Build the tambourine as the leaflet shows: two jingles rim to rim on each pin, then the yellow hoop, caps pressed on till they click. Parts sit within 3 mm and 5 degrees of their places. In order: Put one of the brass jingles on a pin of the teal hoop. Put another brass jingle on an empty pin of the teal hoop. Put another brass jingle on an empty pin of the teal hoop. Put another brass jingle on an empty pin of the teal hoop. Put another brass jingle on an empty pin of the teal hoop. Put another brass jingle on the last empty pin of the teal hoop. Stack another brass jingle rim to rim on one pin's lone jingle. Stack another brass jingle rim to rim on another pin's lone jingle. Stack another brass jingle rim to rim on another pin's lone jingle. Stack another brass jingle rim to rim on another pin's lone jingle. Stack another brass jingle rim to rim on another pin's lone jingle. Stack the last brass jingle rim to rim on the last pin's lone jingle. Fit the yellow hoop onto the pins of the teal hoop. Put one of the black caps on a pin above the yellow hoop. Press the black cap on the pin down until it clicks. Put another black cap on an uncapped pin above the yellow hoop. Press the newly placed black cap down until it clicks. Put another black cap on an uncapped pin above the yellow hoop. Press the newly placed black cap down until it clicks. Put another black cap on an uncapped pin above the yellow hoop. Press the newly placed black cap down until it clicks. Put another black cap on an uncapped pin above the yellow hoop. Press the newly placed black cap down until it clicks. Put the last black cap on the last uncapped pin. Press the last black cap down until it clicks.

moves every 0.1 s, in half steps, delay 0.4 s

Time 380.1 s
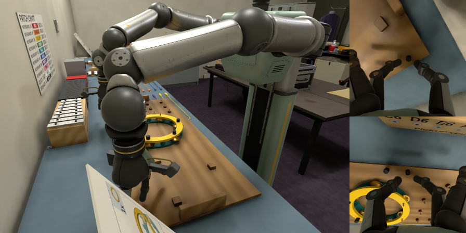C526 R439590429499600503449497586025t500477644i523603629m500520646r477601631e486496486 L481593328501600503467503406026t500523645i523398629m500479647r477397629e544506368

L505510503
L505508503
L502506504
L502504504
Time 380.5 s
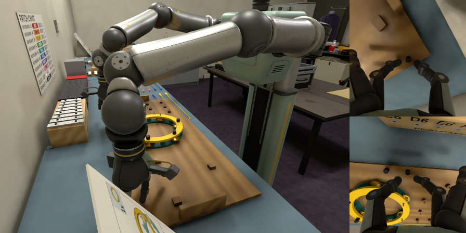C526 R439590429499600503449497586025t500477644i523603629m500520646r477601631e486496486 L481595328501600503467503406026t500523645i523398629m500479647r477397629e544507369

L504502505
hold
hold
hold
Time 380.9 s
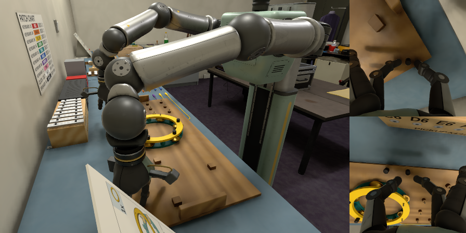C526 R439590429499600503449497586025t500477644i523603629m500520646r477601631e486496486 L481598328502600503467503406026t500523645i523398629m500479647r477397629e543509369

hold
hold
Lt500499500
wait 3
Lt500499499
hold
hold
L506500506
hold
L504500505
Lt500500501
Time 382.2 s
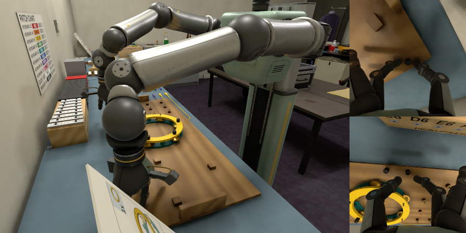C526 R439590429499600503449497586025t500477644i523603629m500520646r477601631e486496486 L481598328501600503467503406026t500522644i523398629m500479647r477397629e543509369

hold
Lt500501501
Lt500500501m500502500
Lt500496500m500505500
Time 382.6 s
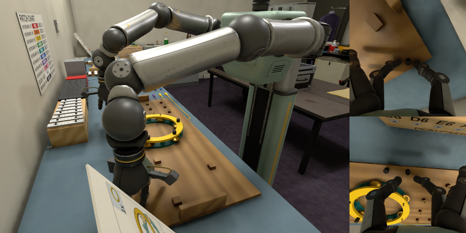C526 R439590429499600503449497586025t500477644i523603629m500520646r477601631e486496486 L481598328501600503467503406025t500522644i523398629m500479647r477397629e543510369

hold
Lt500495500m500505500
Lt500495500m500506500
hold
Lt500495500m500506500
Lt500495500m500506500
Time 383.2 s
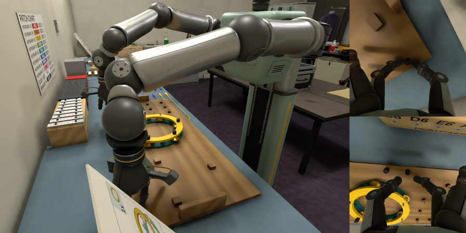C526 R439590429499600503449497586025t500477644i523603629m500520646r477601631e486496486 L481598328501600503467503406020t500520645i523398629m500482647r477397629e543510369

Lt500499500m500503499
Lt500496498i500503502m500508496r500503503
Lt500494497i500506505m500511494r500506505
Li500506505m500510495r500506505
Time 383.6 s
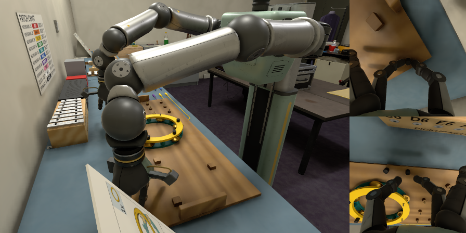C526 R439590429499600503449497586025t500477644i523603629m500520646r477601631e486496486 L481598328501600503467503406011t500516645i523398629m500487647r477397629e543510369

Lt500492497i500506505r500506505
L506500506i500506505m500509497r500506505
L506496506i500507505r500507505
L506492506t500493498i500507504r500507505
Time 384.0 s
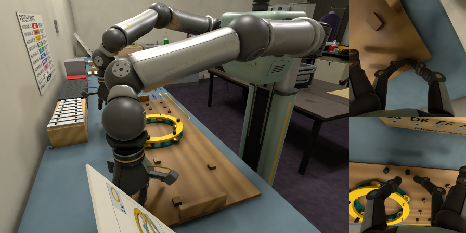C526 R439590429499600503449497586025t500477644i523603629m500520646r477601631e486496486 L481598328501600503467503406009t500516645i523401632m500489646r477401632e543510369

L504488505t500494498i500507504m500509497r500507504
L504488505t500496499i500506503m500506498r500506504
Lt500497499i500502501r500503501
Li500499500r500500499
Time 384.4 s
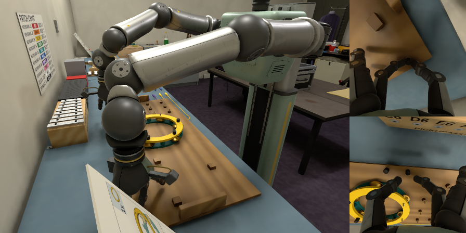C526 R439590429499600503449497586025t500477644i523603629m500520646r477601631e486496486 L481598328501600503467503406009t500515645i523408638m500489647r477408637e543509369

Li500497498m500506498r500497498
hold
Lt500496499i500497498r500497498
hold
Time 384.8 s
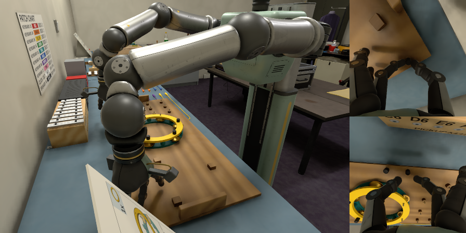C526 R439590429499600503449497586025t500477644i523603629m500520646r477601631e486496486 L481596328501600503467503406009t500516645i523415641m500488647r477414641e543509369

hold
hold
hold
hold
hold
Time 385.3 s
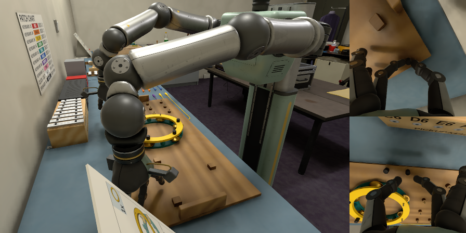C526 R439590429499600503449497586025t500477644i523603629m500520646r477601631e486496486 L481596328501600503467503406010t500516645i523410639m500488647r477411639e543509369

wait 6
L505502503
L505504503
L507506504
L506506506
hold
hold
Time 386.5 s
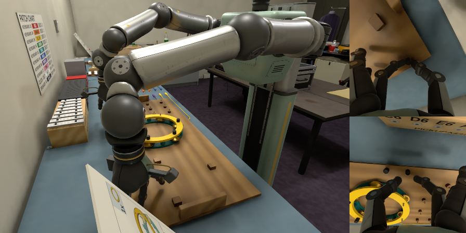C526 R439590429499600503449497586025t500477644i523603629m500520646r477601631e486496486 L481597328501600503467503406010t500516645i523410638m500488647r477410638e543509369

hold
Lt500498499m500503499
Lt500501500m500501500
Lm500499500
Lt500501500
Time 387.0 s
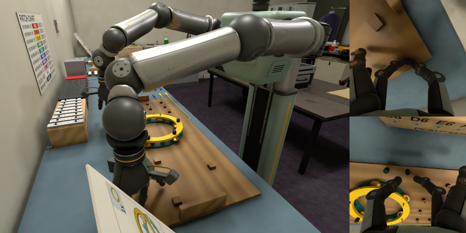C526 R439590429499600503449497586025t500477644i523603629m500520646r477601631e486496486 L481598328501600503467503406009t500516645i523410638m500488647r477410638e543509369

L505500503t500502500m500499499
Lm500499499
Lt500507500i500499500m500495499r500499500
Lt500510501i500494496m500490500r500493496
Lt500511501i500491494m500493500r500492495
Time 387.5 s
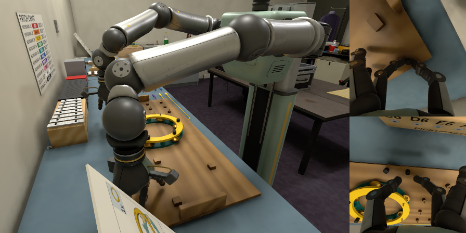C526 R439590429499600503449497586025t500477644i523603629m500520646r477601631e486496486 L481598328501600503467503406012t500516645i523410638m500486647r477410638e543509369

Lt500510500i500491493r500491493
Lt500509500i500493494r500493495
hold
Lr500497497
Lt500503501i500496497
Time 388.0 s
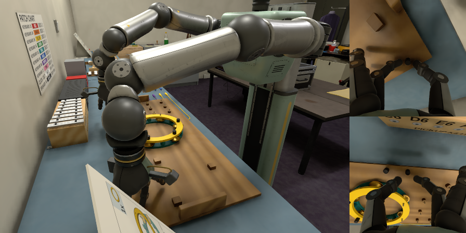C526 R439590429499600503449497586025t500477644i523603629m500520646r477601631e486496486 L481598328501600503467503406024t500522645i523405636m500479647r477405635e543509369

Lt500501501i500497498
Lt500500501i500496496
Lt500499501i500499499
Lt500498501i500499499
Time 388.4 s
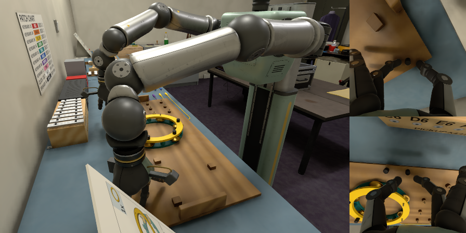C526 R439590429499600503449497586025t500477644i523603629m500520646r477601631e486496486 L481598328501600503467503406032t500528644i523401632m500479647r477399630e543509369

Lt500498501i500497497
Lt500497501i500497497
hold
Lt500497500
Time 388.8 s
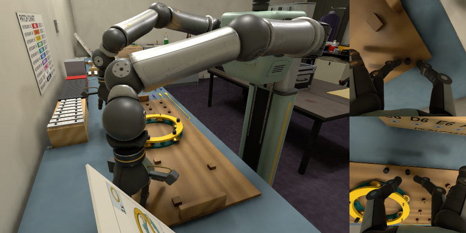C526 R439590429499600503449497586025t500477644i523603629m500520646r477601631e486496486 L481598328501600503467503406031t500527645i523399631m500479647r477398629e543509369

L507502507t500497500
Lt500496499
L508500505
L508500505
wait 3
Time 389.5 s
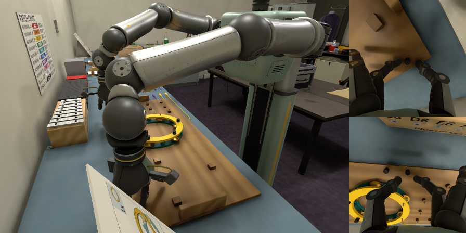C526 R439590429499600503449497586025t500477644i523603629m500520646r477601631e486496486 L481598328501600502467503406029t500526646i523399631m500479647r477398629e543509369

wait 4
Lt500496500i500498498m500503500
Lt500495500m500505500
Lt500495500
Lt500495500m500505500
Lt500495500m500505500
Lt500495500m500505500
